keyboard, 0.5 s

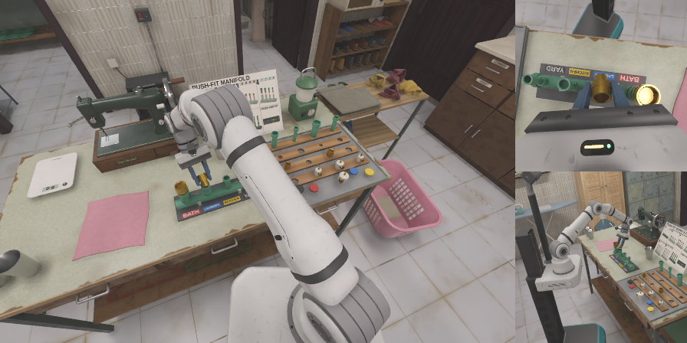R -199 662 485, 26 87 -42, -84 -1 -54, 36. Camera 805, 0 78 62, 100 0 0

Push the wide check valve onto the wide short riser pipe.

> f11 x11
